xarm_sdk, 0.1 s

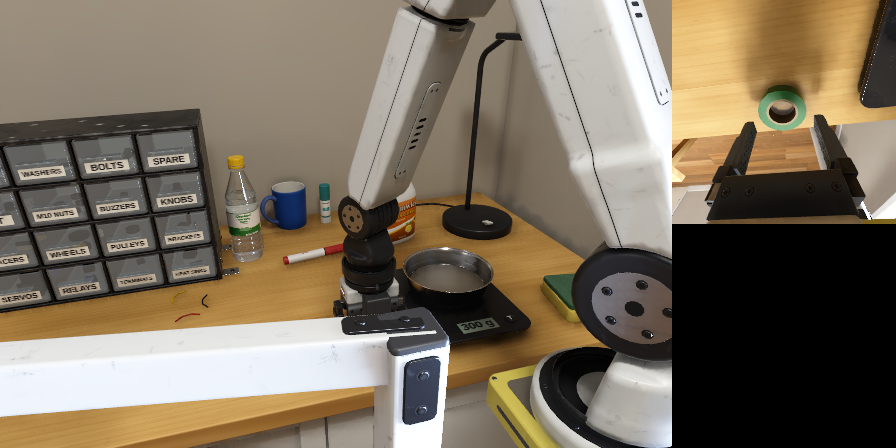R 358 149 50, 0 0 -100, 0 -100 0, 67. Camera -119 298 455, 88 -20 -42, -24 -97 -4
arm.set_servo_cartesian([357.5, 148.9, 49.8, -179.9, 0.2, 0.2])
arm.set_gripper_position(831)

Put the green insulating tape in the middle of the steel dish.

arm.set_servo_cartesian([357.6, 148.6, 50.0, -179.9, 0.2, 0.2])
